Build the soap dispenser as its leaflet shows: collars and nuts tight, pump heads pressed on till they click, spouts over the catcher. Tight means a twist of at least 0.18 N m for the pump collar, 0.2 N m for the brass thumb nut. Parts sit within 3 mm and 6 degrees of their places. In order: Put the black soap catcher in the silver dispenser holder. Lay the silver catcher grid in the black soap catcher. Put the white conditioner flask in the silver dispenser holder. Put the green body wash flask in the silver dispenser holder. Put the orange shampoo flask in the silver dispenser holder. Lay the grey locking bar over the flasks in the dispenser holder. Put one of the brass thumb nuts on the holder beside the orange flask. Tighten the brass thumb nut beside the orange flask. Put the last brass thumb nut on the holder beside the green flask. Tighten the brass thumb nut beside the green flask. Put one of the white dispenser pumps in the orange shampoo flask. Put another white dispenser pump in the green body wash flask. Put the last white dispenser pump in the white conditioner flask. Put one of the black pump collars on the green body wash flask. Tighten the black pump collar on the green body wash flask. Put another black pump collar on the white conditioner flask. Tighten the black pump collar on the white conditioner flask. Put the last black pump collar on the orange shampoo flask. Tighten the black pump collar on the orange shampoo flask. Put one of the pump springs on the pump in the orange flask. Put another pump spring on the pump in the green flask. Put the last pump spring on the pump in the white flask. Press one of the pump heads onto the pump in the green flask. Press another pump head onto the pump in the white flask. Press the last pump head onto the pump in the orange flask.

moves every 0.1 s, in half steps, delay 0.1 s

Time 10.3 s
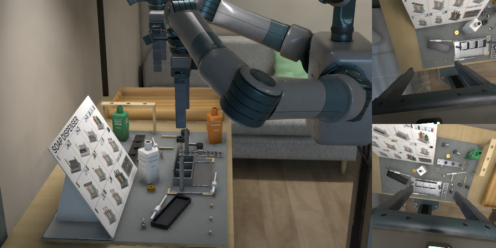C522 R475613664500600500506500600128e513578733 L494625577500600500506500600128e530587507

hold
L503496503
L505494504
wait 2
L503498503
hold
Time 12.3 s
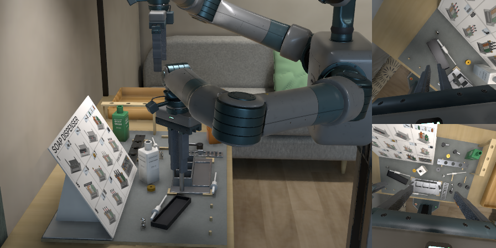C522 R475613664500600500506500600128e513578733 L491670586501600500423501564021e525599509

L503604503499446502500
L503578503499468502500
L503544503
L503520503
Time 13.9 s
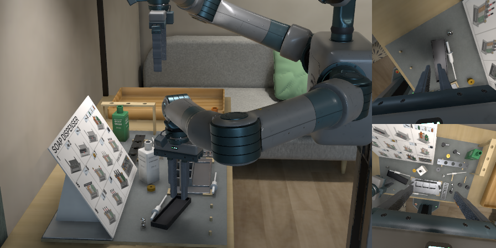C522 R475613664500600500506500600128e513578733 L490689586500600500407500538021e524610509

L502552501500506500500e493520508
L500560500500506500500e493526508
L501556502
L503548503
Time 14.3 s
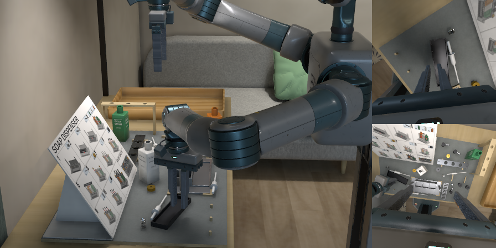C522 R475613664500600500506500600128e513578733 L490697586501600500409501541021e523613510

L501528502
L502514501
hold
hold
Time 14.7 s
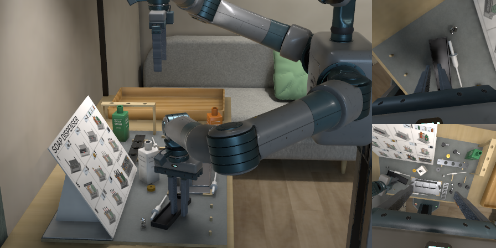C522 R475613664500600500506500600128e513578733 L490703586501600500409501541021e523617510

hold
L501498502499500502479
hold
hold
hold
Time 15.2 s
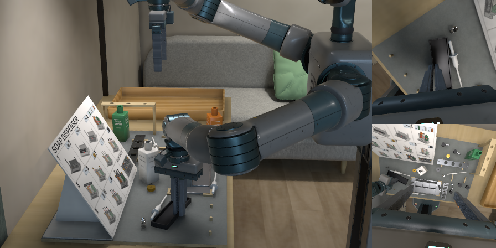C522 R475613664500600500506500600128e513578733 L490703586500600500409500541002e523617510

hold
hold
R515504519500500500493e509494519 L502474501
R528508538500500500478e523482547 L502448501
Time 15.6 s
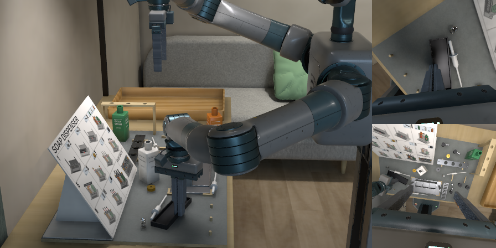C522 R475613664500600500506500600128e513578733 L490703586500600500409500541002e523616510

R545514566e545468580 L502410501500496500500
R559518587499500502485e565454601 L506382502500492500500
R569524603e580452614 L505364506500490500500
R575526611498500499485e582472617 L506360514500488500500
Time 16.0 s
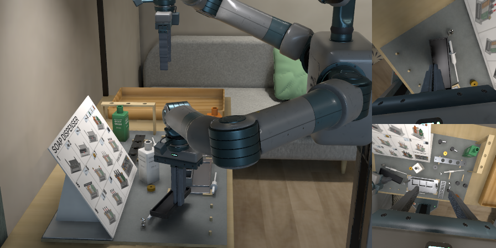C522 R480616672500600500506500600091e519573744 L490692586500600500408500539002e524611509

R575528611e575498611 L516368538499486498500
R569528604499500498494 L525386568499484498500
R557522588 L537416597498484499500
R545516566 L546446618500484500500
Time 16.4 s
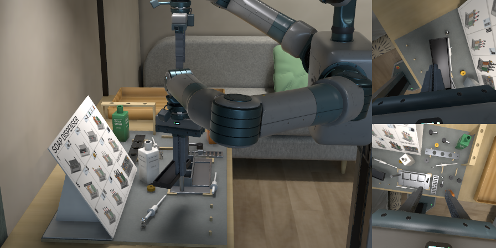C522 R493621692499600500506500600070e535572766 L493668593500600500405500531002e520598515

R528508538 L553474629500486500500e434468605
R516504517 L555492634500486500500e433474618
L555502634500486500500e436482623
L553510633502486501500e441492626
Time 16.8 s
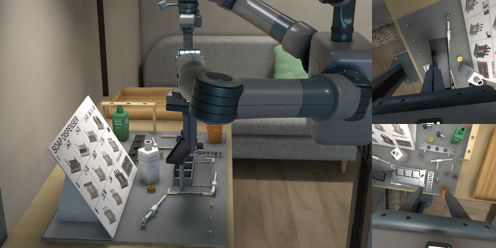C522 R497623698500600500506501600070e538574771 L501664614500600499403500523002e509592533

L553516635502488499500e446498628
L554526631502488499500
L551544622502486501500
L545564608502486501500
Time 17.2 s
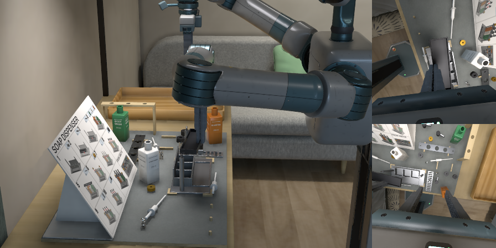C522 R497623699500600500506500600070e538573771 L508666633500600499401501517002e502592550

L530588572502486501500
L517604539502488501500
L507600511502490501500
L504580499e494554505
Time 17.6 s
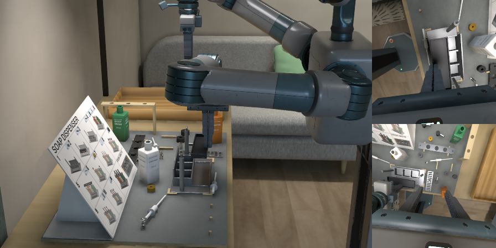C522 R497623699500600500506500600070e538573771 L513679648500600499400500509002e497599566

L503548497e498530501
hold
L502506499
hold
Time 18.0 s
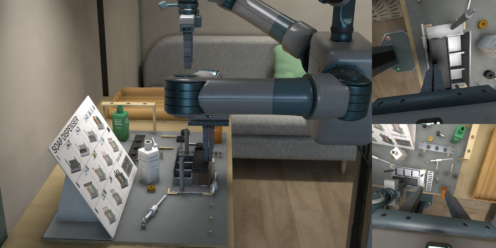C522 R497623699500600500506500600070e538573771 L513689648500600500400500506002e497606567

hold
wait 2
R503498497
R506496495 L501498496
hold
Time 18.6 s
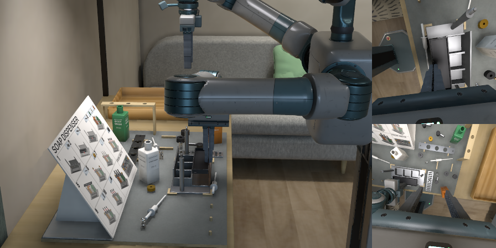C522 R497623699500600500506500600070e538573771 L513690648500600500400500506002e497606566

hold
R503496497
hold
hold
L506508500
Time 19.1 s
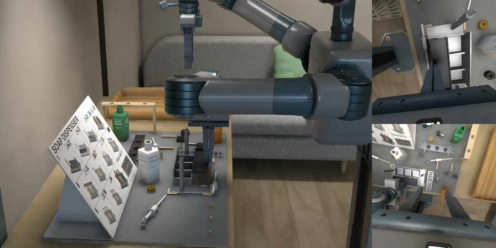C522 R497622698500600500506500600070e538573771 L513690647500600500400500506002e497606566

L510518501502498501500
L510530501504498499500
L504536499
L499536498504500499500
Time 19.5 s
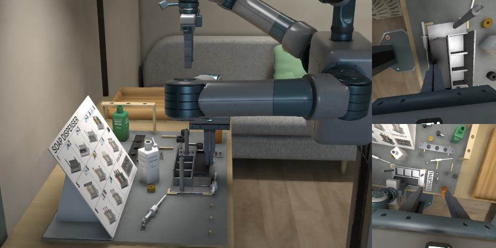C522 R497622698500600500506500600070e538573771 L514693648500600501400500505002e497608566

L496534499
L496528499
L499522498
hold
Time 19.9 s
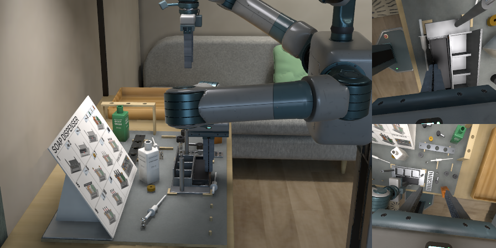C522 R497622698500600500506500600070e538573771 L513699648501600502400501506002e497613565

L502506494
L502500492
L500500492
L502500494498500501500
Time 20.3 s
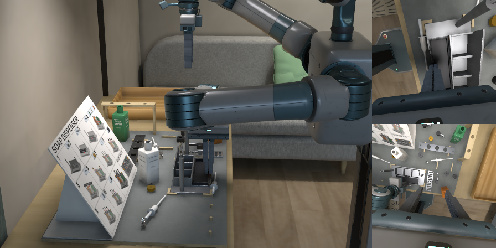C522 R497622698500600500506500600070e538573771 L513700647501600503400500506002e497614565

L501502496496500501500
L501504496493500502500
L501504496494498500500
hold
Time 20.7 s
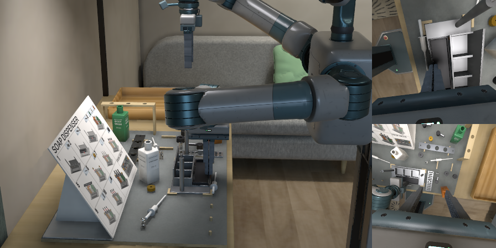C522 R497622698500600500506500600070e538573771 L514701647500600500400500506002e497614566

hold
hold
L501502496498500501514
L501502496498500501512
L503502497498500499500
